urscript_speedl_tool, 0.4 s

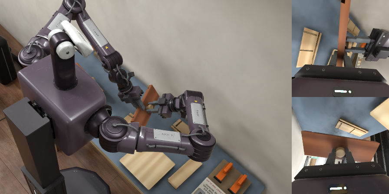R 181 1191 875, -73 63 27, -21 18 -96, 29. L 133 1184 863, 59 77 -23, 72 -63 -28, 18. Base. Camera 1367, 10 78 62, 99 -13 0

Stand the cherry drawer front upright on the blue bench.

speedl(in_tool([0.000, 0.000, -0.009, 0.00, 0.00, 0.00]), a=5) # right
rq_move(157) # right
speedl(in_tool([0.000, 0.000, 0.000, 0.00, 0.00, 0.00]), a=5) # left
rq_move(255) # left
set_base([0.000, 0.000, 0.000])
